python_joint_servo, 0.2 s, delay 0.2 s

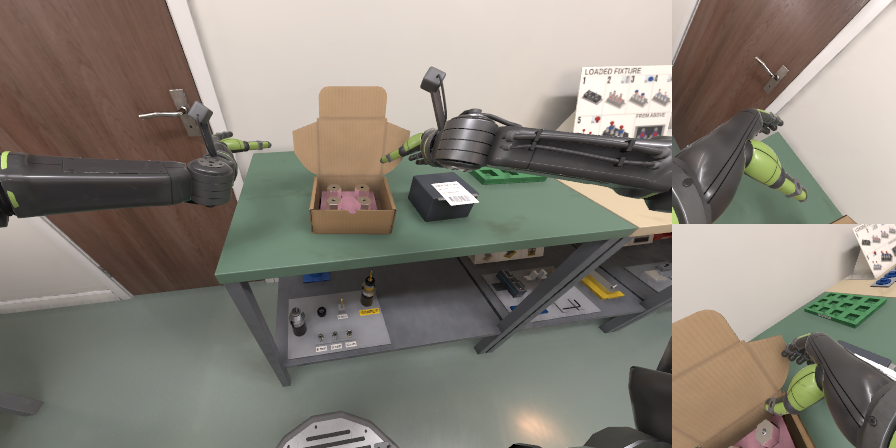R joints 121 55 -110 115 47 -66 145, 589 -225 1008, 67 46 -58, 58 -81 2, 72, tips 15 3 125, 21 90 126, 4 91 125, -13 92 121, -27 93 108. L joints 118 32 -124 100 -162 60 14, 678 131 1022, 82 -55 -15, -55 -83 0, 96, tips 15 12 123, 21 -106 124, 4 -107 125, -13 -107 122, -28 -104 102. Torso joints 255. Base. Head -8 41. Camera 105 -12 1232, 74 -10 -66, -14 -99 0
right.servo_j([2.117, 0.963, -1.919, 2.007, 0.819, -1.157, 2.526])
right.gripper.move(0.072)
right.move_thumb(0.015, 0.003, 0.125)
right.move_index(0.021, 0.090, 0.126)
right.move_middle(0.004, 0.091, 0.125)
right.move_ring(-0.013, 0.092, 0.121)
right.move_little(-0.027, 0.093, 0.108)
left.servo_j([2.057, 0.563, -2.157, 1.749, -2.834, 1.053, 0.247])
left.gripper.move(0.096)
left.move_thumb(0.015, 0.012, 0.123)
left.move_index(0.021, -0.106, 0.124)
left.move_middle(0.004, -0.107, 0.125)
left.move_ring(-0.013, -0.107, 0.122)
left.move_little(-0.028, -0.104, 0.102)
torso.move(0.255)
base.move(0.000, 0.000, 0.000)
head.move(-0.136, 0.720)

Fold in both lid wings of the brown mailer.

right.servo_j([1.929, 1.017, -1.870, 1.880, 0.461, -0.927, 2.800])
right.gripper.move(0.073)
right.move_index(0.021, 0.092, 0.126)
left.servo_j([2.053, 0.562, -2.158, 1.749, -2.838, 1.055, 0.251])
left.move_middle(0.004, -0.106, 0.125)
torso.move(0.257)
